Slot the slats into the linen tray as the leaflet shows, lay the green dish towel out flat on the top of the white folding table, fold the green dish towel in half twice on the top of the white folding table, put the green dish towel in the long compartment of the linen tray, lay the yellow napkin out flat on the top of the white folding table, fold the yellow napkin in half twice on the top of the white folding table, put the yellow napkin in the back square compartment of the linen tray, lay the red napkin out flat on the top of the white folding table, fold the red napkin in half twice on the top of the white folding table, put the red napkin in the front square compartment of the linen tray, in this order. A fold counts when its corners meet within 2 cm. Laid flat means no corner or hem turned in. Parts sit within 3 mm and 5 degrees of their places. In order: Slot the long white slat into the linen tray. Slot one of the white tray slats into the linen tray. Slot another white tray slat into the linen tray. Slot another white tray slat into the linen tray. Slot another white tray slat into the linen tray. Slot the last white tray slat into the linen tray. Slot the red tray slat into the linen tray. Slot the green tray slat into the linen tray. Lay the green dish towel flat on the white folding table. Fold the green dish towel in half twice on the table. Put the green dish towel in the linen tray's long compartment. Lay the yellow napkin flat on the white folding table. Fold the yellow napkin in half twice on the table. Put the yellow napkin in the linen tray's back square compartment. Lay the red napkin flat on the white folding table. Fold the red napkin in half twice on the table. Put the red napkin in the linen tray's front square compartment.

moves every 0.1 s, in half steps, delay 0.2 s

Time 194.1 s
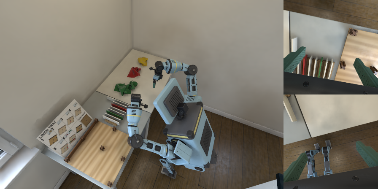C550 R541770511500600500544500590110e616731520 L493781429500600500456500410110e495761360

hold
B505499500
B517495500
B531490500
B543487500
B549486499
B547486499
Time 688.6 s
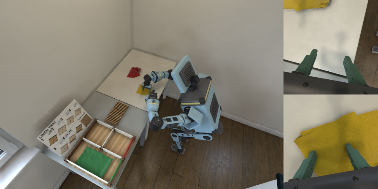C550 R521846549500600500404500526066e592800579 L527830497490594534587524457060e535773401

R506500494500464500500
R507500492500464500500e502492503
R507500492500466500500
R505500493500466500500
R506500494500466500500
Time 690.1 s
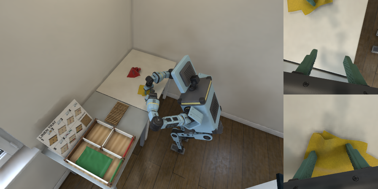C550 R526846544499600500423500437066e593800581 L527830497490594534587524457060e535773401

R506500494500476500500
R504500495500476500500
R504500495500476500500e498492501
R504500495499478498500
R502500496500480500500
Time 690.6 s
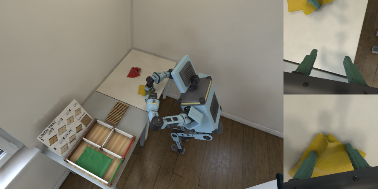C550 R528846542499600500440500420066e594799582 L527830497490594534587524457060e535773401

R502500496500482500500
R502500496500482500500
R502500496500484500500
R502500496500486500500
hold
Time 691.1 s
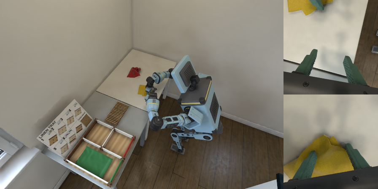C550 R528846541500600500456500410066e594799582 L527830497490594534587524457060e535773401

R500500500
hold
hold
R501486502
R502470503
R502464503
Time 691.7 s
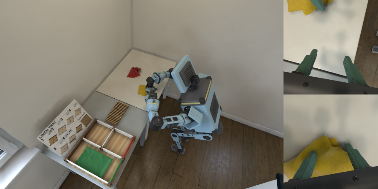C550 R529845541500600500459500409066e594799582 L527830497490594534587524457060e535773401

R505466504
R512470516500512500500
R519474528500524500500
R527480538500532500500
R530484540500536500500e526490540
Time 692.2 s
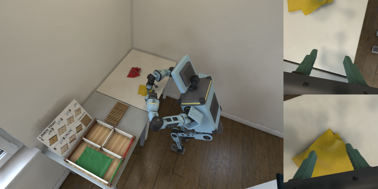C550 R531836545499600500450500413066e596795586 L527830497490594534587524457060e535773401

R531486542499538498500
R530486543499538498500
R531486545500536500500e529490538
R532486544502536499500e535476540
R534484543502538499500
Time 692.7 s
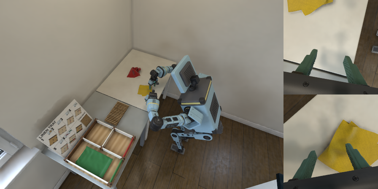C550 R540832557499600500423500436066e604793597 L527830497490594534587524457060e535773401

R534484543500538500500
R532486544499536498500e538492533
R532486546499536498500
R531484545500538500500
R531484542500536500500
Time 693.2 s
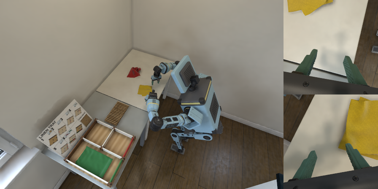C550 R549828569500600500406500467066e614789607 L527830497490594534587525457060e535773401

R527486535500532500500
R522490529500526500500e529482518
R513494518500514500500
hold
hold
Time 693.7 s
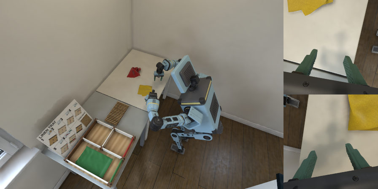C550 R555824578499600500400499493066e622787613 L527830497490593534587525457060e535773401

hold
hold
hold
R484506488500502500505
R468512477500506500506
R456520468501508497500
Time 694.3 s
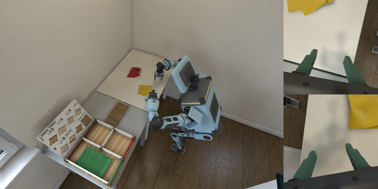C550 R554825577499600500400499494071e621787612 L527830497490594534587525457060e535773401

R447522461500508500504
R442524460500510500500
R439524459500510500504
R438524457501510502500e449502449
R440526456501510502503
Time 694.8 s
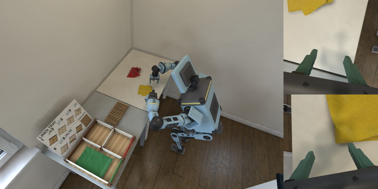C550 R539831567501600500400501502080e607789601 L527830497490594534587524457060e535773402

R444524459501510502500
R446522462500510500503
R454522469498508501500
R465520476499506503500
R479518487501504502500
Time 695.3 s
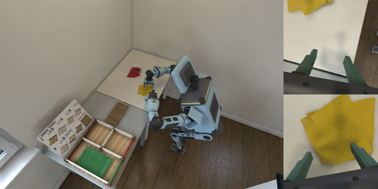C550 R524838556501600500401501512086e595791585 L527830497490594534587524457060e535773401

R488516491
R493516495
R495518496
R496520498
R496518498
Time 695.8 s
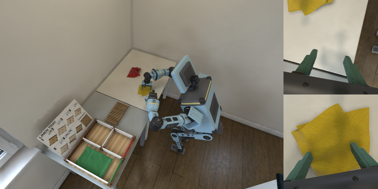C550 R521842553500600500401500513086e593793581 L527830497490594534587525457060e535773401

R496516498
R496516498
R499510498
R499504498
hold
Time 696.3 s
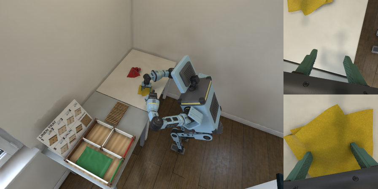C550 R520846553500600500401500513086e592796580 L527830497490594534587525457060e535773401

hold
R505502497500494500500
R509504495500490500500
R510504494499486498500e505496509
R513502495499484498500
R514504496500482500500
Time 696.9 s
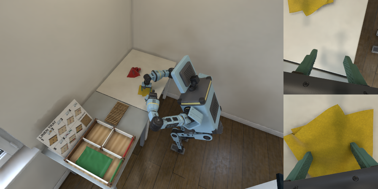C550 R521847552500600500400500508086e593795581 L527830497490594534587524457060e535773401

R516504495500480500500
R517504493499478498500
R517504493499476498500
R518504492502476499500
R519504493502476499500
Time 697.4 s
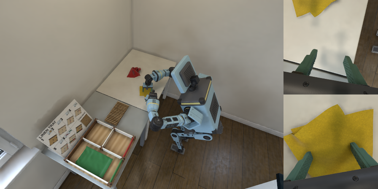C550 R525846550500600500401500490086e594796584 L527830497490594534587525457060e535773401

R511504496499484498500
R504504500
hold
hold
R510504497500488500500
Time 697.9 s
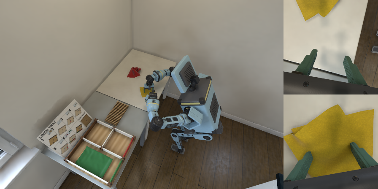C550 R527846549500600500403500476086e595796586 L527830497490594534587524457060e535773401

R517504493500476500500
R521504492501472497500
R523504491501472497500
R522502490500472500500e508496514
R522504490500472500500 Le501494502
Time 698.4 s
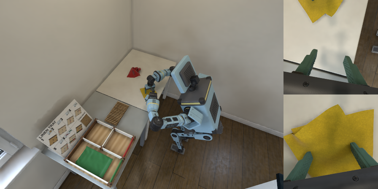C550 R531846547500600500409500458086e597796588 L527830497490594534587524457060e535773401

R523504491499472498500
R523504491499470498500
R521502492502472499500
R521502492502472499500
R521502492499472498500
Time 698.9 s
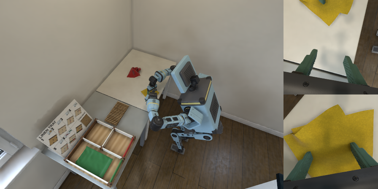C550 R537846545499600500424500435086e599795591 L527830497490594534587525457060e536773402

R520504491499474498500
R520504491500476500500
R518502492500476500500
R518502494501478497500
R518502494501480497500
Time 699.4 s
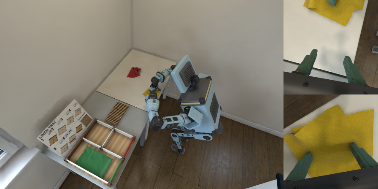C550 R542846542499600500441499419086e600796593 L527830497490594534587525457060e536773402

R515502494500480500500
R512502493500482500500
R509502495500486500500
R509502495500488500500
R506502499502492499500
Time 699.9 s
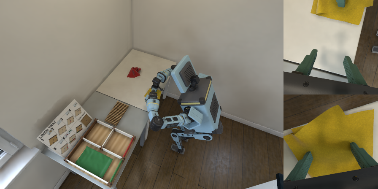C550 R545846541499600500456500410086e601796594 L527830497490594534587525457060e536773402

hold
hold
R499488503499502498500 L513500506497502502500
R500474504499504498500 L528502512496504505503
R503466510500506500500 L535500517495504507500
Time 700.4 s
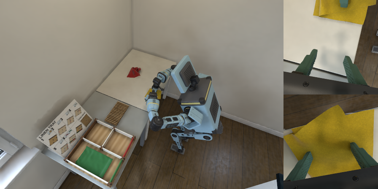C550 R546846541500600500459500409086e601796594 L528830498490594533587524457060e535772402

R506466515500508500497e509476511 L536500518496504509496
R513468530500518500507 L539500519496504509500
R521476543500528500497 L538502517495504507500
R526482552500532500500 L534502519495506507500
R529484557500534500500 L534504522497506506500
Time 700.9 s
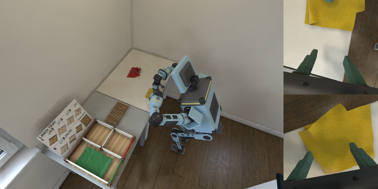C550 R549837547500600500446500416080e605791599 L538830502484594530583529452059e534768411

R531486556500536500500 L533504525498504508500e499482542
R530486555500536500495e545490537 L532506527500504512500
R529484557502534499500 L531508528503504512503
R525482559502534499497 L531510528503504512500
R525486559499534498500 L532512530503504512495
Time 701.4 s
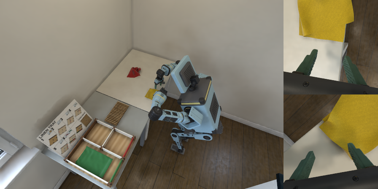C550 R557833563499600500421500439075e617789610 L547832510476593529577536448061e533764423

R526484557499534498500 L531510533503504512500
R527486549500536500500 L530512531502506511500
R524488541500536500500 L531512528502506511500
R520492530500534500500e529490513 L531512528503504512500e511492558
R515496521500534500503 L530512531503504512500
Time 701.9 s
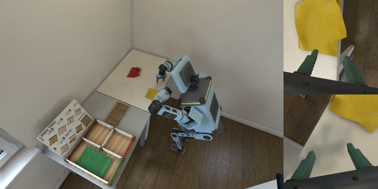C550 R564829578500600500405500469072e629789617 L555835518467589532570546445056e534763438

R514498515502534499500 L526514529503504512500
R512500512502534499500 L521520525504504511500
R512500509500536500500 L512528516505502509500
R511500507500534500503 L504532507504500507500
R506502503500520500496 L500530504506500506500
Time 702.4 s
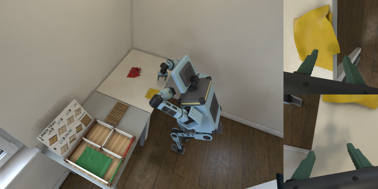C550 R568828582500600500400500502074e634788619 L561840525459584536563555445056e536764452

L496528505506500506500e499516514
R500500500 L491520508
L487510510502500503500
L484504512
L484502512501500502500
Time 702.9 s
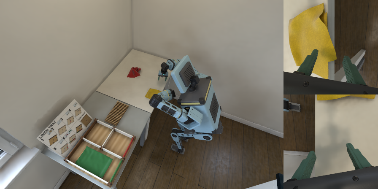C550 R568828583500600500401500511070e634788620 L559846527455580539560560447056e536768456

L484502512504500502500
L486502513
L491500508
hold
hold
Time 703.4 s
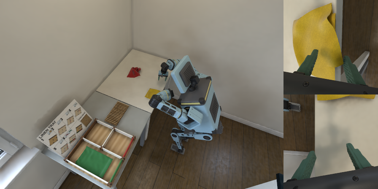C550 R568828583500600500401500511070e634788620 L556847530454579540560561448056e536770456

hold
L503500498509500511495
L504498495517500520489
L506498494520500523500e507508524
L506498494519500521494
L507496496516500519500
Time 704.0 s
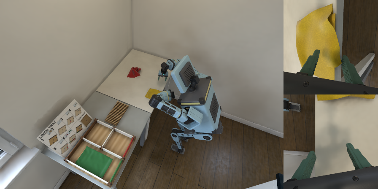C550 R568828582500600500401500511070e634788620 L556847529446570547553571454045e536771459

L505496497513500514494
L502494496507500508500
L503492498501500502495
L503492498
L501492497498500497496
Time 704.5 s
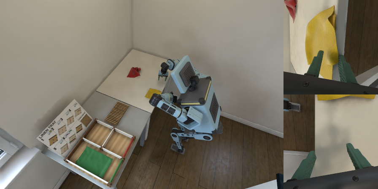C550 R568828582500600500401500511070e634788620 L558845528438557554543582462029e537773462

L499492498495500496500
L499492498494500494500
L498492501493500492500
L499492503494500494500
L499496503498500497500
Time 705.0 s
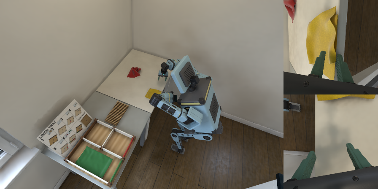C550 R568828582500600500401500511070e634788620 L558843528441562552546579459024e537770459

L500500500499500498503
hold
hold
L500500500500500500495
hold
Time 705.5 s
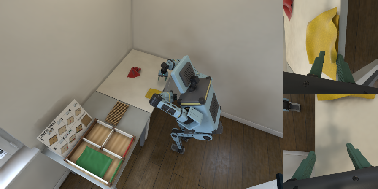C550 R568828582500600500401500511070e634788620 L558842528442564550548577458027e537769458

hold
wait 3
L498500501
hold
hold
hold
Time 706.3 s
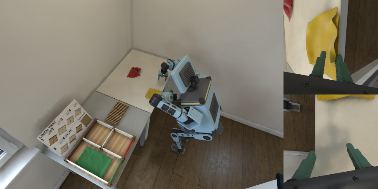C550 R568828582500600500401500511070e634788620 L557842528442564550548577458022e537769458

L500502500502500503494
L502504499506500506488
L503506498505500504500
L502506499504500502496
L502506499501500502497
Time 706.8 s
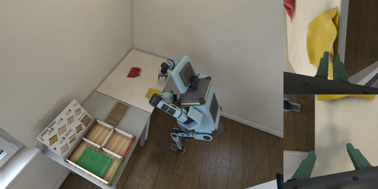C550 R568828582500600500401500511070e634788620 L558843528440561552546579460010e537771460

L501506497501500502495
L501506497
L502504499500500500500
hold
hold
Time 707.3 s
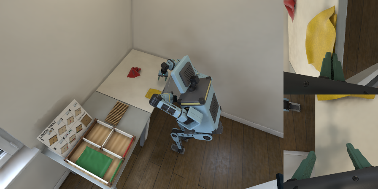C550 R568828582500600500401500511070e634788620 L558845528440560553545580461002e537772461

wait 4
L492488502496502498500
L486476504493506492500e496464465
L484468505491508489500
L484468505489508490500
L485468506489508490500
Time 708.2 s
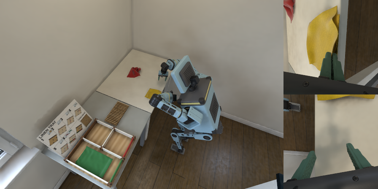C550 R568828582500600500401500511070e634788620 L556841528443564552547577457002e536766455

L483468507489508490500
L479470508490510492500
L475472508490510492500
L473476509490512492500e495496464
L473478509492512493500e490510467
